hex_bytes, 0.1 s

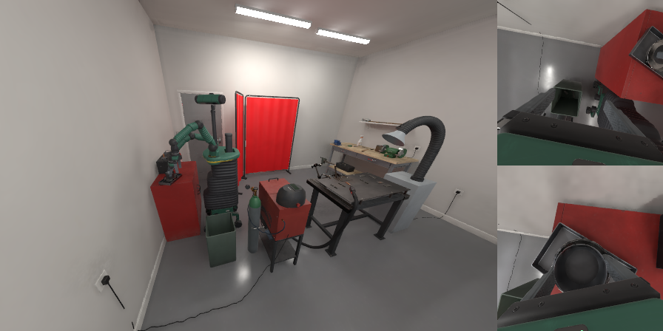R -951 766 1493, -24 95 -19, -62 0 78, 97. L -663 561 1199, 0 100 0, -23 0 97, 110. Base. Camera 850, 1 39 92, 100 -2 0

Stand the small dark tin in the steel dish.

7ED7FE81A80080080034A800800800800800800000800800800
